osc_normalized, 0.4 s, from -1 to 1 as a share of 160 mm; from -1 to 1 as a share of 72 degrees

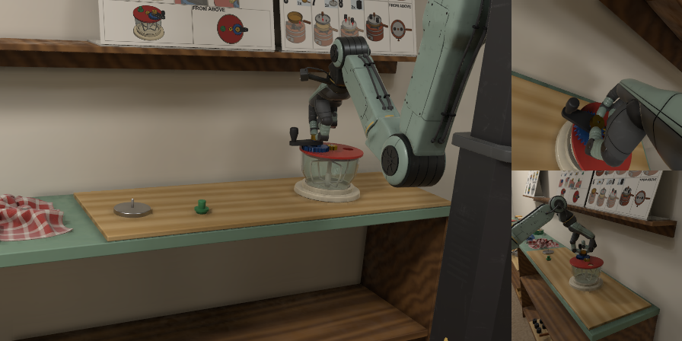R 592 -56 970, 0 1 -100, 96 -30 0, 10, tips 22 35 128, 23 76 130, 8 52 82, -13 48 73. Camera -775 794 1303, 86 -43 -25, -43 -90 7

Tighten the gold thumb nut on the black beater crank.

[-0.007, 0.006, -0.004, 0.003, 0.007, -0.465, 1.00, 0.000, 0.000, 0.000, 0.000, 0.000, 0.000, 0.001, 0.007, -0.028, 0.000, 0.012, -0.031]
